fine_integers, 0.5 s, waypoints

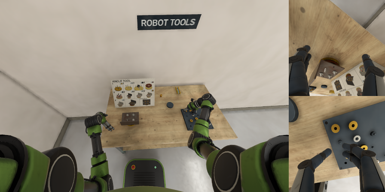R 542 -410 80, 0 0 -100, -11 -99 0, 26, tips 0 -22 145, 12 21 146, -12 21 146. L 447 305 97, 13 -22 -97, 86 50 0, 126, tips 0 75 145, 12 -74 147, -12 -74 147. Base. Head 0 52. Camera 109 -1 887, 62 0 -79, 0 -100 0
54190,-41023,8001,-31324,1741,-13,2641,0,-2237,14537,1151,2145,14625,-1152,2083,14622,44669,30539,9747,14476,25206,-1893,12610,0,7518,14543,1152,-7408,14653,-1151,-7407,14654,0,0,0,8,9009

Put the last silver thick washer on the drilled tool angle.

54596,-47622,5801,-31385,-155,33,2675,0,-2271,14546,1152,2104,14624,-1151,2042,14621,44669,30539,9747,14460,25211,-1917,12610,0,7519,14542,1151,-7410,14652,-1152,-7410,14652,-7,-55,-2,-6,9005
